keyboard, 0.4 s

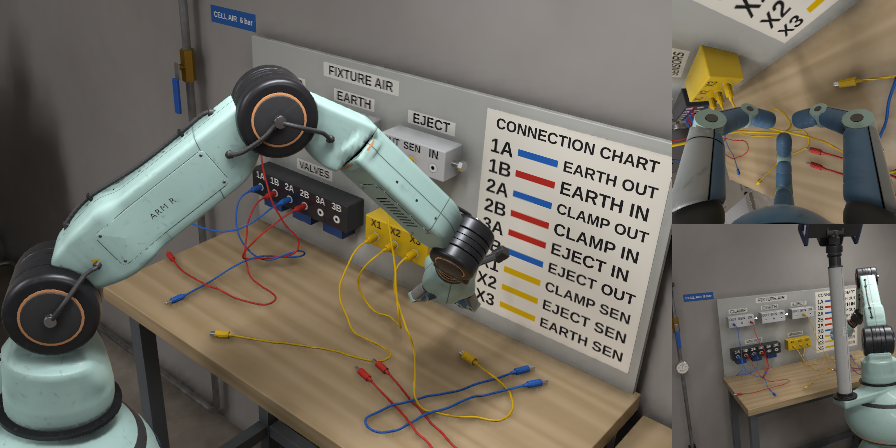R 192 731 1160, 2 73 68, -16 67 -72, 21, tips 0 -19 133, 16 9 132, -16 9 132. Base. Camera 880, 0 46 89, 100 0 0

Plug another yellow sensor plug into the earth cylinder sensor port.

> d61 f51 s37 k4 q24 l5 x1
